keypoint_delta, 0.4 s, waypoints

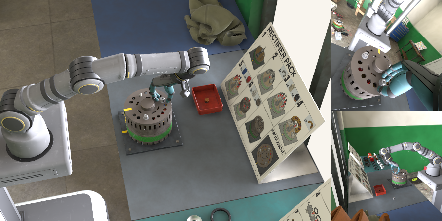R -34 1149 1025, 0 100 0, -93 0 36, 21, tips 13 22 105, 20 56 106, 5 57 105. Base. Camera 1279, -2 76 65, 100 2 0

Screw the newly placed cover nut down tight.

R500501500491499504510499497t500505500i500494500m500495500 B500500500
